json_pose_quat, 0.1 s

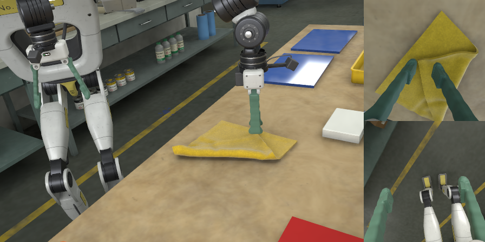R 428 71 963, 0 0 -100, 0 -100 0, 124. L 628 569 868, 4 -2 -100, 93 -36 4, 30. Camera 1435 287 1349, -88 10 -47, 18 98 -13
{"right": {"position": [0.428, 0.071, 0.963], "rotation": [0.000, 1.000, 0.001, 0.000], "gripper": 0.124}, "left": {"position": [0.628, 0.569, 0.868], "rotation": [0.018, 0.823, 0.567, 0.010], "gripper": 0.030}}

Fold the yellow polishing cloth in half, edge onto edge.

{"left": {"position": [0.629, 0.567, 0.852], "rotation": [0.018, 0.821, 0.570, 0.015]}}
